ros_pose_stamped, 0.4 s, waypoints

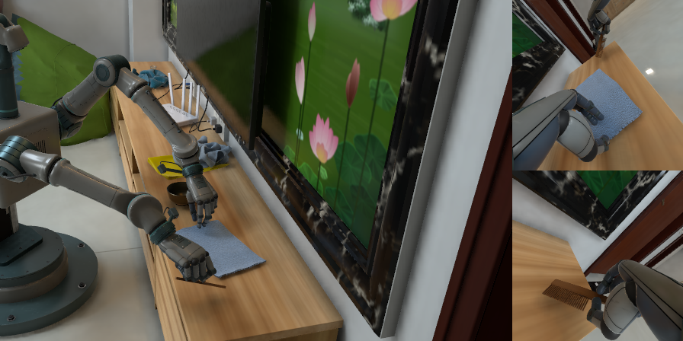R 823 -204 448, 30 -5 -95, 95 -10 31, 0, tips 18 36 105, 19 58 104, 7 32 70, -8 29 64, -17 30 57. L 641 119 397, 4 -4 -100, -85 52 -5, 27, tips 15 -27 122, 23 -69 123, 7 -69 123, -9 -31 78, -18 -33 70. Camera 1298 -1118 1256, -33 84 -44, 91 40 8
right_pose: {position: {x: 0.8232, y: -0.2040, z: 0.4483}, orientation: {x: 0.736, y: 0.658, z: 0.098, w: 0.121}}
right_gripper: {position: 0.0000}
right_thumb: {thumb_x: 0.0176, thumb_y: 0.0359, thumb_z: 0.1045}
right_index: {index_x: 0.0188, index_y: 0.0580, index_z: 0.1044}
right_middle: {middle_x: 0.0067, middle_y: 0.0322, middle_z: 0.0702}
right_ring: {ring_x: -0.0079, ring_y: 0.0289, ring_z: 0.0644}
right_little: {little_x: -0.0169, little_y: 0.0305, little_z: 0.0566}
left_pose: {position: {x: 0.6409, y: 0.1192, z: 0.3966}, orientation: {x: -0.490, y: 0.871, z: -0.026, w: 0.009}}
left_gripper: {position: 0.0266}
left_thumb: {thumb_x: 0.0149, thumb_y: -0.0273, thumb_z: 0.1217}
left_index: {index_x: 0.0235, index_y: -0.0690, index_z: 0.1232}
left_middle: {middle_x: 0.0065, middle_y: -0.0689, middle_z: 0.1225}
left_ring: {ring_x: -0.0086, ring_y: -0.0313, ring_z: 0.0781}
left_little: {little_x: -0.0182, little_y: -0.0327, little_z: 0.0700}

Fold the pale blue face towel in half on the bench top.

right_pose: {position: {x: 0.8226, y: -0.2036, z: 0.4478}, orientation: {x: 0.737, y: 0.659, z: 0.095, w: 0.118}}
right_thumb: {thumb_x: 0.0174, thumb_y: 0.0405, thumb_z: 0.1001}
right_index: {index_x: 0.0206, index_y: 0.0509, index_z: 0.1001}
right_middle: {middle_x: 0.0066, middle_y: 0.0321, middle_z: 0.0706}
right_ring: {ring_x: -0.0082, ring_y: 0.0291, ring_z: 0.0631}
right_little: {little_x: -0.0163, little_y: 0.0305, little_z: 0.0577}
left_pose: {position: {x: 0.6409, y: 0.1193, z: 0.3936}, orientation: {x: -0.490, y: 0.871, z: -0.026, w: 0.009}}
left_gripper: {position: 0.0230}
left_thumb: {thumb_x: 0.0152, thumb_y: -0.0278, thumb_z: 0.1218}
left_index: {index_x: 0.0235, index_y: -0.0677, index_z: 0.1226}
left_middle: {middle_x: 0.0065, middle_y: -0.0665, middle_z: 0.1225}
left_ring: {ring_x: -0.0096, ring_y: -0.0313, ring_z: 0.0780}
left_little: {little_x: -0.0181, little_y: -0.0323, little_z: 0.0706}
